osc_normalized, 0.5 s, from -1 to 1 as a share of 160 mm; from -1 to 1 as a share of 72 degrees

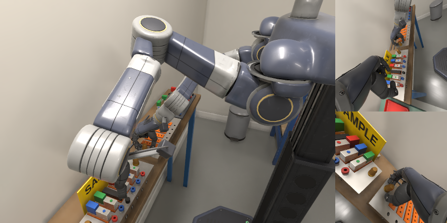R 451 123 39, 1 0 -100, 97 23 1, 31, tips 15 24 124, 24 70 125, 6 70 125, -10 40 66, -22 39 59. L 368 397 177, 0 0 -100, -58 82 0, 18, tips 17 -23 106, 17 -70 107, 6 -44 74, -10 -40 66, -21 -39 60. Base. Camera 156 661 581, 30 -80 -52, -93 -36 2

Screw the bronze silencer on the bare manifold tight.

[0.008, 0.011, -0.030, 0.000, 0.007, 0.002, 0.62, 0.000, 0.019, 0.000, 0.000, -0.040, 0.000, 0.000, -0.031, 0.000, 0.000, 0.000, 0.000, 0.000, 0.000, 0.000, 0.000, -0.002, 0.001, 0.000, 0.000, 0.000, 0.61, 0.000, 0.000, 0.000, 0.000, 0.000, 0.000, 0.000, 0.000, 0.000, 0.000, 0.000, 0.000, 0.000, 0.000, 0.000, 0.000, 0.000, 0.000]
